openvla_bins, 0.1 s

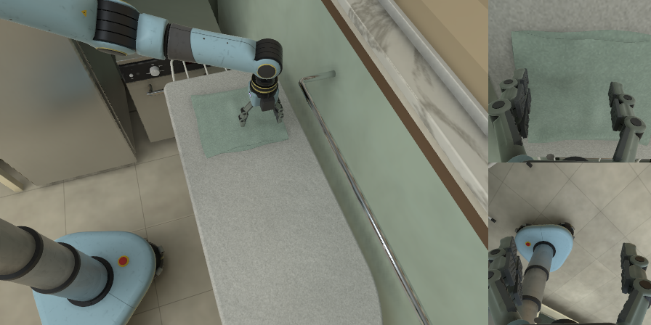R -265 514 398, -3 48 88, -46 77 -44, 104. L 45 -121 897, -3 46 89, -97 22 -14, 86. Camera 1660, 4 -48 -88

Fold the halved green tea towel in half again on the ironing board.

128 128 128 128 128 128 255 120 115 131 128 128 128 224
